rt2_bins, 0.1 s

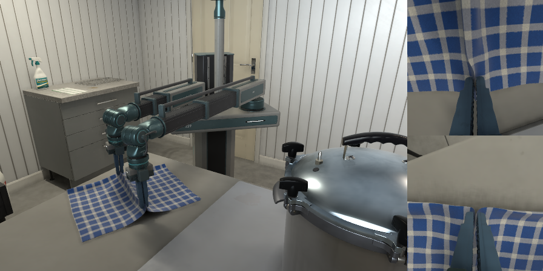R 423 -538 43, -12 -3 -99, -35 94 1, 4. L 686 -442 43, 9 3 -99, -37 93 0, 3. Camera 1536 -403 597, -92 18 -35, 20 98 -1

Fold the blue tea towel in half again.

0 128 128 132 128 128 128 235 128 128 132 128 128 128 255
